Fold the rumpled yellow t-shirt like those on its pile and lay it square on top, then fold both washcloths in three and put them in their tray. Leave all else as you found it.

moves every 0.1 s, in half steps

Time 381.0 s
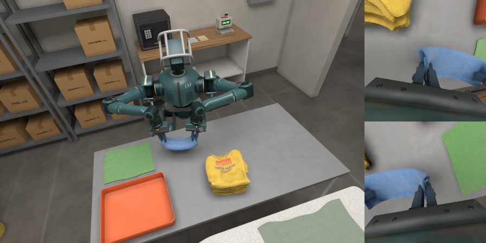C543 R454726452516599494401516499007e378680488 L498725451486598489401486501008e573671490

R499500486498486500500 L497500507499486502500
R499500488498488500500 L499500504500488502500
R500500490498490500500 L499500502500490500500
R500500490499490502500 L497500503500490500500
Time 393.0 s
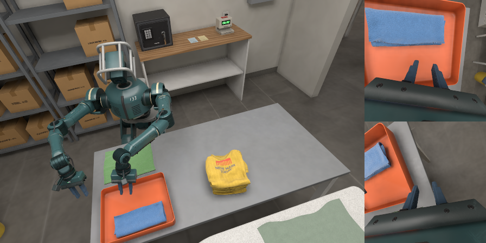C543 R357730373518595474402514486035e310687452 L412730374489595471401487494034e463681451

R533502552505498503500 L511498528504496499500
R535502555505496503500 L512500532505496497500
R538502557505496503500 L514500534505496497500
R541502562507498503500 L514500534506496499500
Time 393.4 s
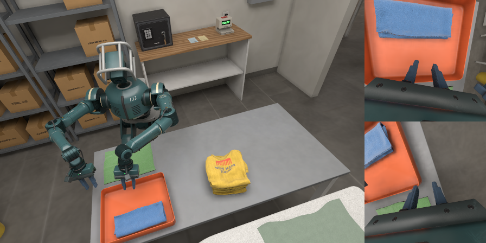C543 R366730386516596478402512484035e306686453 L415730382492596474401489490034e469679453

R545502570507498504500 L516500535506496499500
R546500574507496504500 L517502537505494497500
R546498575507496504500 L515504538505494497500
R546500575507496504500 L517504539507494496500
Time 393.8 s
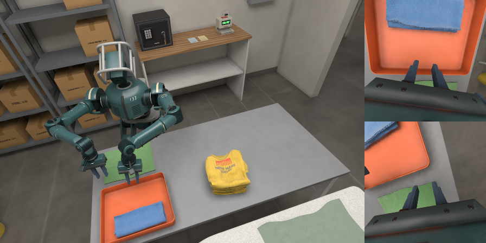C543 R376730402513598483402510482035e307684453 L419730390495597477401491486034e475678455

R549502577507496504500 L520504541507494496500
R552502580507496504500 L518504541505494497500
R554500582507496504500e529484493 L516504541507494496500
R554500582507496504500 L516504541507494496500
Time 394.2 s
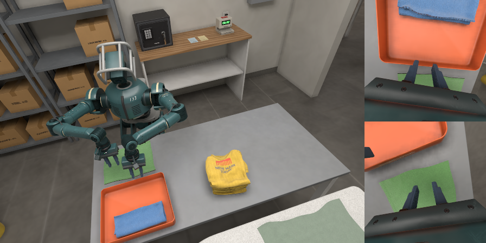C543 R387731420509599488402507480035e312682452 L423731399499598482402495480034e481676458

R552504582507496504500 L518504541506496499500
R551508578507496503500 L517506539506496499500
R551510577507496503500 L517510537506496499500
R545514580505496505500 L515514540506498501500
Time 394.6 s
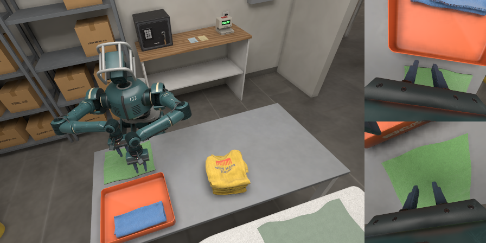C543 R397732436507599492403505478035e320680450 L426732407500599486403497477034e486676461

R541516581505496505500 L516516541506498501500
R540516575505496503500 L515516538506496499500
R541516569505498503500 L516514533506498499500
R539516563505498503500 L515514531504498499500e520498514
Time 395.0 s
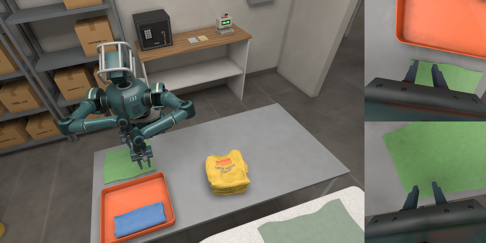C543 R408736455503600496403502475035e331680449 L430736416501600490403498475034e492677464

R538516557 L515514531504498499500
R535514553502498501500 L513514530504498501500
R534512550505496503500e548498503 L511516528504498501500
R533512546e546496506 L510514526504498499500
